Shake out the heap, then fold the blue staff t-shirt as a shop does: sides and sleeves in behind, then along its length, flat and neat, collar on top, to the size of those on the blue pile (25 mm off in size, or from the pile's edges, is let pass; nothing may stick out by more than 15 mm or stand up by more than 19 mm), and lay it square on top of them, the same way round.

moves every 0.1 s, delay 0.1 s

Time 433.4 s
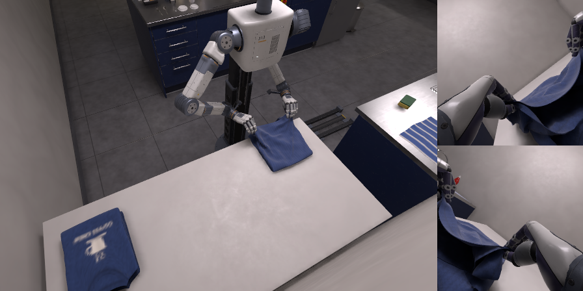C554 R554772474558565450549424458001t515534626i521550625m503552626r488547622l472549610e462712466 L609772501507564424493576564000t514461625i520448626m504450625r487453622l472451609e575716613

R498521505 L498521504e511506499
R498519505 L498520504e512506498
R498518503 L498518503e512506498
R498515502 L499515502e511506499
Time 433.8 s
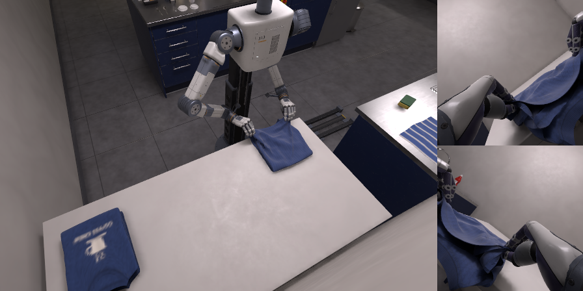C554 R553781476558564450549424458001t515534626i521550625m503552626r488547622l472549610e465716469 L608781503507565424493576564000t514461625i520448626m504450625r487453622l472451609e579719613

R499509501 L499509501e508504499
L500503500
hold
hold
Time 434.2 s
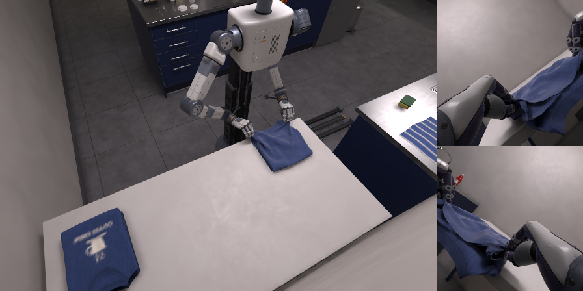C554 R553785476558565450549424458001t515534626i521550625m503552626r488547622l472549610e466718470 L607785503507565424493576564000t514461625i520448626m504450625r487453622l472451609e582720612

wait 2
Rt502521493
R501500499t501517495i500494498m501497498r500503500l500502500 L500499499t502486495i500508497m501502499r500497500l500497500e505501502
Rt501507497i500503500m501504499r500509500l500506500 Lt502497498i501498500m500495500r500489501l499491501e507501503
R501499499t500503499i500506500m501505499r500508500l500509500 L500499498t501500499i501496500m500494500l499490501
